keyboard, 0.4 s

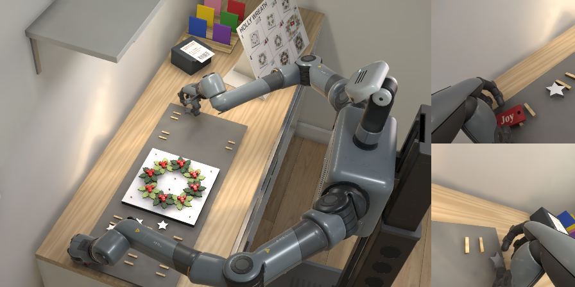R 16 1465 1520, 0 100 0, -51 0 86, 16, tips 18 24 107, 26 68 108, 6 44 75, -13 40 67. L -252 1465 895, 4 99 16, 90 4 -43, 20, tips 17 -21 107, 26 -71 108, 6 -44 75, -13 -40 67. Base. Camera 1486, 5 73 68, 100 -7 0

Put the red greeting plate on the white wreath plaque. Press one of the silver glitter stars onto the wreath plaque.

R> f7 w1 L> f6 s2
